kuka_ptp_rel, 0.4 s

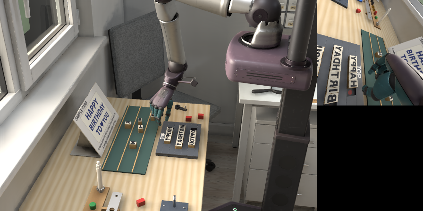R joints 5 83 -17 100 -77 -54 1, 403 -19 62, 0 0 -100, 37 93 0, 18, tips 14 24 124, 15 71 125, 6 43 74, -10 40 66, -21 39 60. Torso joints 914. Base. Camera 11 1352 986, 25 -82 -51, -96 -29 0

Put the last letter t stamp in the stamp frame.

PTP_REL {A1 -4.11, A2 1.48, A3 -3.37, A4 -9.95, A5 -13.83, A6 -3.78, A7 5.86}
